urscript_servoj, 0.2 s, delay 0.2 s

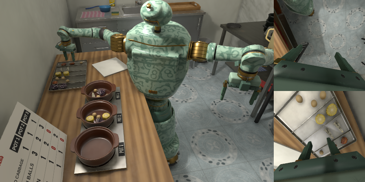R joints 113 145 -87 94 -141 123 -97, 12 -689 113, 0 -1 -100, 4 -100 1, 50. L joints 135 81 -99 113 159 -141 88, 399 421 253, 0 0 -100, 0 100 0, 110. Torso joints 245. Base. Camera 1152 184 794, -77 -23 -60, -28 96 -1
servoj([1.9699, 2.5295, -1.5262, 1.6349, -2.4628, 2.1439, -1.6977]) # right
rq_move(140) # right
servoj([2.3547, 1.4224, -1.7329, 1.9720, 2.7718, -2.4622, 1.5417]) # left
rq_move(0) # left
set_torso([0.245])
set_base([0.000, 0.000, 0.0000])

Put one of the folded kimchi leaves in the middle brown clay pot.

servoj([1.9663, 2.4683, -1.5404, 1.4429, -2.4487, 2.0736, -1.7449]) # right
set_base([0.000, 0.000, 0.0003])
